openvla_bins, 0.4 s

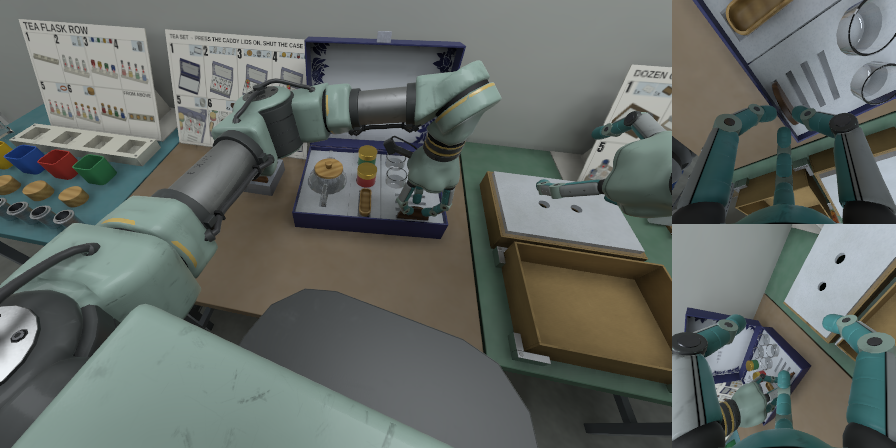R 376 -77 395, 16 -22 96, -16 96 25, 95, tips 0 -56 147, 49 28 147, -48 28 147. L 173 -38 559, 1 56 83, 11 -82 55, 22, tips 0 19 147, 16 -9 147, -16 -9 147. Base. Head 22 52. Camera 516, 0 -61 -79

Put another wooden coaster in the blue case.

128 128 128 128 128 128 172 128 128 128 128 128 128 128 128 128 97 104 115 122 132 133 40 128 128 128 128 128 128 128 128 128 128 128 128 128 128
